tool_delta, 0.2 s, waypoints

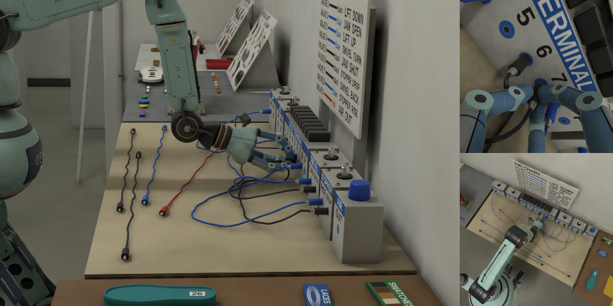R 145 510 1727, 94 34 8, 24 -48 -85, 8, tips 0 -12 145, 9 5 144, -11 7 145. Base. Camera 1344, 1 28 96, 100 -2 0

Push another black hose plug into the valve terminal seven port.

R501501504500500500501t500519489i478487484m524485482 B500500500
